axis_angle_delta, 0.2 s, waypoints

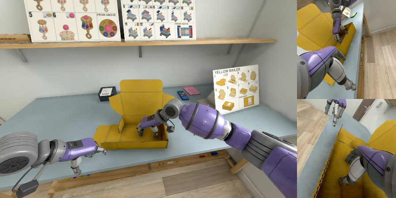R 510 -36 17, 0 0 -100, 31 95 0, 56, tips 15 10 124, 21 81 125, 4 81 125, -13 83 121. L 388 193 51, 0 0 -100, -61 79 0, 60, tips 15 4 124, 15 -98 125, 6 -44 74, -10 -40 66. Base. Head -6 35. Camera 191 -9 479, 81 -8 -58, -10 -100 0

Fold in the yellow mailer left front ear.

right position: -0.2 -0.2 -1.2; rotation: -0.87 0.50 0.03 1.0; gripper: 5.7; thumb: 0.0 0.0 0.0; index: 0.0 0.2 0.0; middle: 0.0 0.3 0.1; ring: 0.0 -0.1 0.0
left position: 0.4 0.2 -0.6; rotation: 0.31 -0.70 0.65 0.1; gripper: 6.1; thumb: 0.0 0.0 0.0; index: 0.0 0.0 0.0; middle: 0.0 0.0 0.0; ring: 0.0 0.0 -0.1
base: 0.0 0.0 0.0
head: -0.4 0.4
